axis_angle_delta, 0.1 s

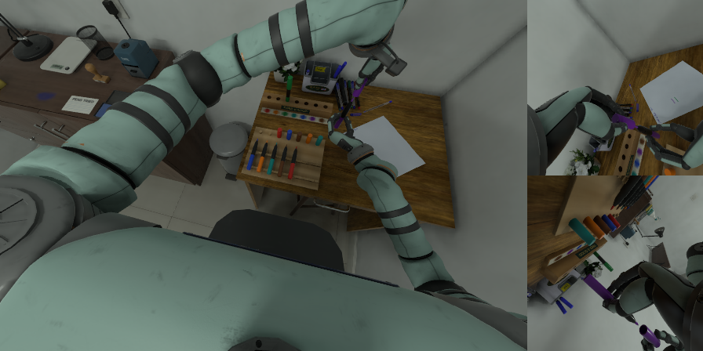R 511 -126 134, 100 -2 -1, 2 100 1, 10, tips 12 27 104, 18 50 105, 3 50 105. L 517 -125 258, -1 0 -100, -81 59 0, 9, tips 13 -28 104, 20 -51 105, 6 -50 105. Base. Camera 125 13 578, 33 11 -94, 22 -97 -3

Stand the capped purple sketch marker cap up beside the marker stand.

right position: 0.0 0.0 0.0; gripper: 0.0; thumb: 0.1 1.0 -0.3; index: -0.1 -0.6 -0.3; middle: 0.0 -0.4 -0.2
left position: 0.0 0.0 -0.1; rotation: 0.30 -0.95 0.00 0.5; gripper: 0.0; thumb: 0.0 -1.1 -0.3; index: -0.1 0.4 -0.1; middle: -0.1 0.7 -0.3
base: 0.0 0.0 0.0
